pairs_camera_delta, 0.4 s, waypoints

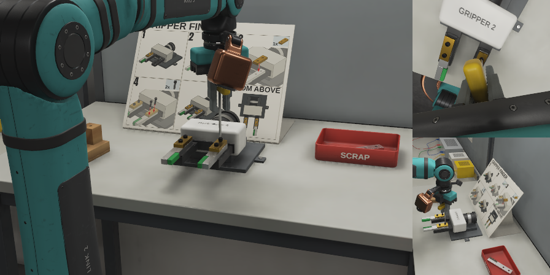R 28 -68 1319, 2 94 34, 95 -12 30, 17. Base. Camera 536, -2 -94 -34

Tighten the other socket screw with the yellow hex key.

position x=+0 y=-1 z=-1 rotation rx=-1.2 ry=-58.1 rz=-21.1 grip=-17 | base forward=+0 left=+0 turn_left=+0.0
